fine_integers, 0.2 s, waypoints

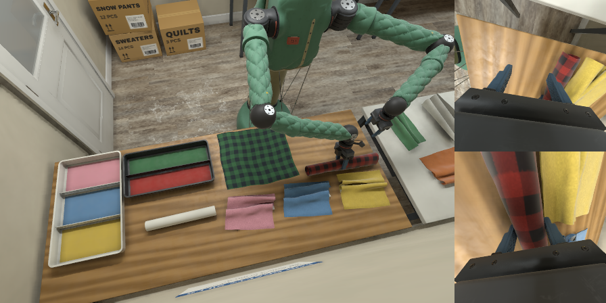R 791 128 33, 47 0 -88, 88 0 47, 54. L 663 308 151, 0 1 -100, 100 1 0, 72. Base. Camera 1163 -615 1272, -42 9 -90, 20 98 1
79064,12816,3278,19439,19525,4884,5390,66282,30817,15134,-22050,-22293,-63,7156,0,0,0

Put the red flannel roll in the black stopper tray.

78620,12672,4740,19747,19832,4447,4799,66297,30821,15136,-22046,-22273,-35,7156,1,0,0
